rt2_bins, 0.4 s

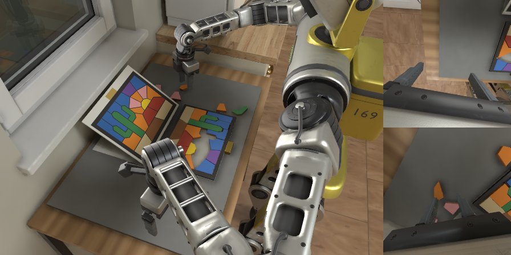R 458 -225 63, 0 0 -100, -80 61 1, 45. L 296 341 170, 1 0 -100, -18 -98 0, 110. Base. Camera 132 637 839, 22 -63 -75, -94 -33 0

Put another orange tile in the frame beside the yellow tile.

0 140 118 116 127 128 129 160 128 128 128 128 128 128 0 128 128 128
